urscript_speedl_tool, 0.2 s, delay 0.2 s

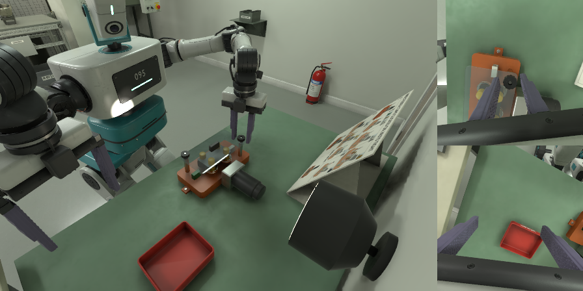R -254 353 239, 0 100 0, 45 0 89, 128. L 74 460 602, 0 100 0, 90 0 -43, 42. Base. Camera 575, -1 64 77, 100 1 0

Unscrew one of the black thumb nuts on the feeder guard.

speedl(in_tool([0.000, 0.000, 0.000, 0.00, 0.00, 0.00]), a=5) # right
rq_move(0) # right
speedl(in_tool([-0.001, 0.001, -0.002, 0.00, -0.01, 2.20]), a=5) # left
rq_move(172) # left
set_base([0.000, 0.000, 0.00])
